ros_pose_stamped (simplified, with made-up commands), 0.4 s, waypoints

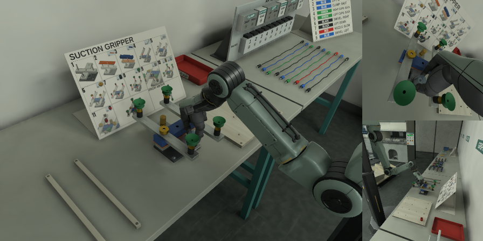R 304 -450 88, -6 11 -99, 15 -98 -12, 13, tips 20 34 149, 20 79 151, 8 52 80, -13 49 72. Base. Camera 611 143 669, -32 -71 -62, -93 36 6
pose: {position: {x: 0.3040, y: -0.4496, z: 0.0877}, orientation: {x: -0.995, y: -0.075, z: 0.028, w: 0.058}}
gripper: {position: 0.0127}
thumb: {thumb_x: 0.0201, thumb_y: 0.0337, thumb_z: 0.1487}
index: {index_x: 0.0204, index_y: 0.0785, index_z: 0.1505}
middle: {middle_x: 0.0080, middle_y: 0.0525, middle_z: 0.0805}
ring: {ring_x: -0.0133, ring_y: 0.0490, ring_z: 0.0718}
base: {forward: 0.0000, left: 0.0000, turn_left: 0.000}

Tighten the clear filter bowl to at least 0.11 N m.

pose: {position: {x: 0.3038, y: -0.4491, z: 0.0882}, orientation: {x: -0.971, y: 0.232, z: 0.012, w: 0.065}}
gripper: {position: 0.0000}
thumb: {thumb_x: 0.0207, thumb_y: 0.0433, thumb_z: 0.1465}
index: {index_x: 0.0217, index_y: 0.0677, index_z: 0.1480}
middle: {middle_x: 0.0080, middle_y: 0.0525, middle_z: 0.0775}
ring: {ring_x: -0.0133, ring_y: 0.0503, ring_z: 0.0683}
